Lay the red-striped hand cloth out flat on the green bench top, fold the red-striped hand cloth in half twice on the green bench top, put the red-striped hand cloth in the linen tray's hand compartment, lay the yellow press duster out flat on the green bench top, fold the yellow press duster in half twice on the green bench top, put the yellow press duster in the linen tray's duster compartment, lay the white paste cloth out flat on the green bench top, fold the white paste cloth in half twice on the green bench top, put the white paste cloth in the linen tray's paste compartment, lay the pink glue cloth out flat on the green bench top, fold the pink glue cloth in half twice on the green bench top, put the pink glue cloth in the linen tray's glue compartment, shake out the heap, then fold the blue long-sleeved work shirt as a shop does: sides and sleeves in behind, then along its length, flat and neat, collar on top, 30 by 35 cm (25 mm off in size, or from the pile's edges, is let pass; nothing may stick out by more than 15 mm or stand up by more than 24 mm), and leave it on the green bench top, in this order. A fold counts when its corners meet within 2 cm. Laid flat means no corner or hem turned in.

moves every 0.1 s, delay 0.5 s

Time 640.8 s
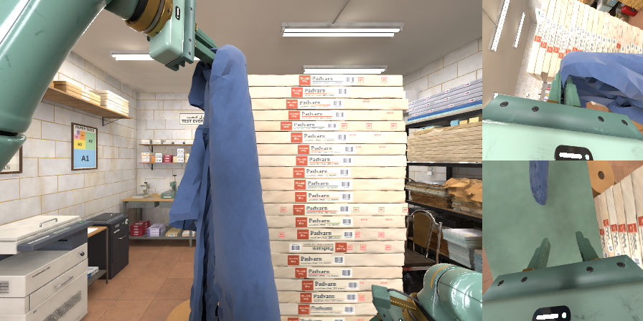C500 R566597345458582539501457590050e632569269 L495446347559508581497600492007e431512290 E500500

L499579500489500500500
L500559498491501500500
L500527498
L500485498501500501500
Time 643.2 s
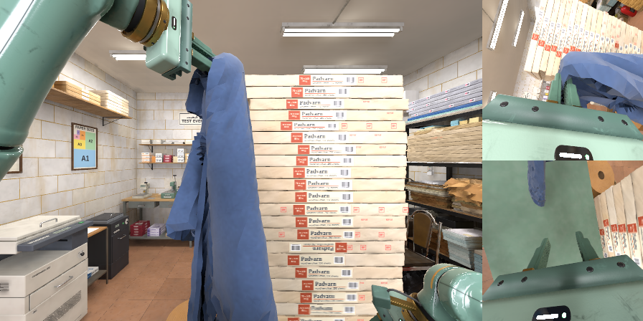C500 R566597345458582539501457590050e632569269 L494451346558509581497600491007e429516292 E500500

L500499498
hold
L500499498501500499500
hold
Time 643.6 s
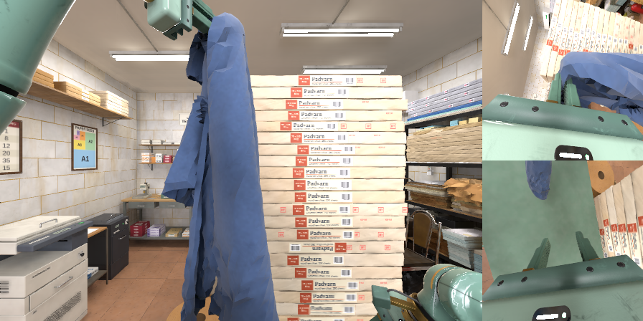C500 R566597345458582539501457590050e632569269 L494436346558504581497600498007e439504284 E500500

hold
L500498499501500500500
hold
hold
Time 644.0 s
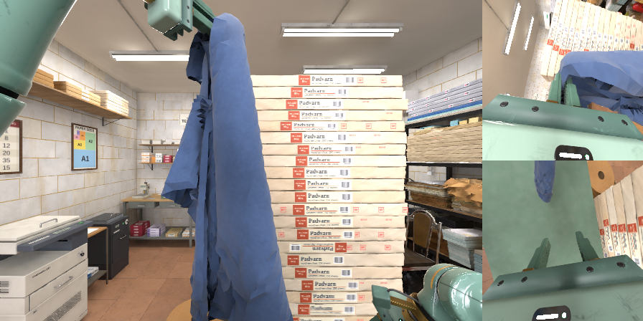C500 R566597345458582539501457590050e631569269 L494436346558503581497600498007e438504285 E500500

hold
hold
hold
hold
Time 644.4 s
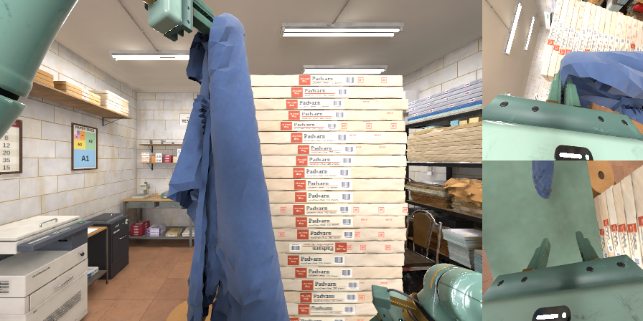C500 R566597345458582539501457590050e632569269 L494436346558502581498600499007e438504285 E500500

hold
hold
hold
hold
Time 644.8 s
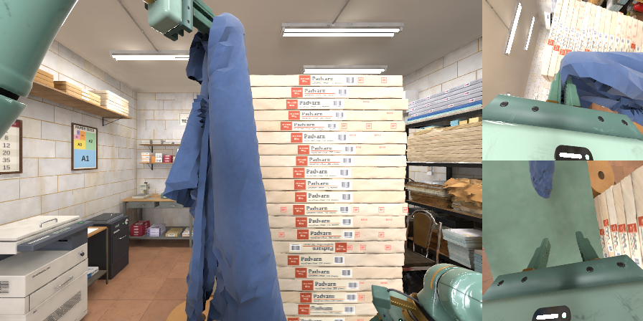C500 R566597345458582539501457590050e632569269 L494436346558502581498600499007e438504285 E500500

hold
hold
hold
hold
